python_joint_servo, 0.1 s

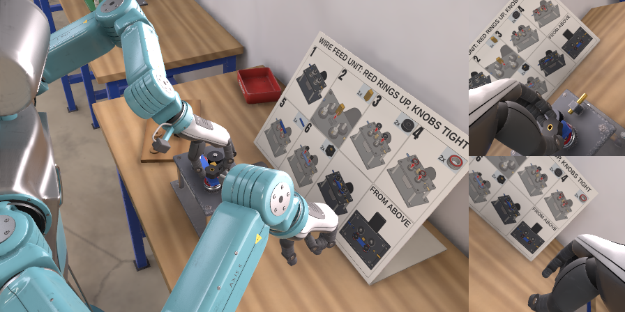R joints 112 74 -68 110 81 -83 32, 546 -367 191, 1 0 -100, 100 6 1, 18, tips 15 23 124, 15 70 125, 7 44 74. L joints 131 1 -93 101 76 -87 97, 488 -85 152, 0 1 -100, -100 8 0, 23, tips 15 -28 124, 24 -66 125, 6 -66 124. Torso joints 148. Base. Camera 263 -729 773, 30 70 -65, 93 -38 2
right.servo_j([1.957, 1.295, -1.193, 1.922, 1.408, -1.453, 0.558])
right.gripper.move(0.018)
right.move_thumb(0.015, 0.023, 0.124)
right.move_index(0.015, 0.070, 0.125)
right.move_middle(0.007, 0.044, 0.074)
left.servo_j([2.285, 0.012, -1.616, 1.758, 1.333, -1.524, 1.685])
left.gripper.move(0.023)
left.move_thumb(0.015, -0.028, 0.124)
left.move_index(0.024, -0.066, 0.125)
left.move_middle(0.006, -0.066, 0.124)
torso.move(0.148)
base.move(0.000, 0.000, 0.000)

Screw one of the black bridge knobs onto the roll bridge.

right.servo_j([1.958, 1.294, -1.193, 1.921, 1.408, -1.455, 0.558])
right.gripper.move(0.019)
right.move_thumb(0.015, 0.024, 0.124)
left.servo_j([2.274, 0.031, -1.613, 1.765, 1.321, -1.494, 1.636])
left.gripper.move(0.025)
left.move_thumb(0.015, -0.027, 0.124)
left.move_index(0.024, -0.068, 0.125)
left.move_middle(0.006, -0.067, 0.124)
